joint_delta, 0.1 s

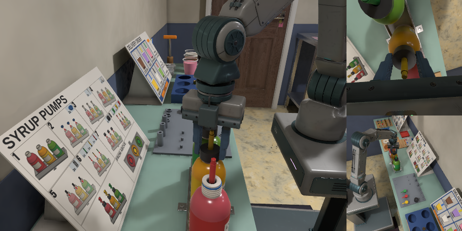R joints -46 22 -7 99 4 59 145, 438 346 970, 0 0 -100, -95 30 0, 42. Torso joints 455. Camera 472 777 1265, 9 -89 -45, -100 -10 0

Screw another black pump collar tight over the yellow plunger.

R479501474501511500615490
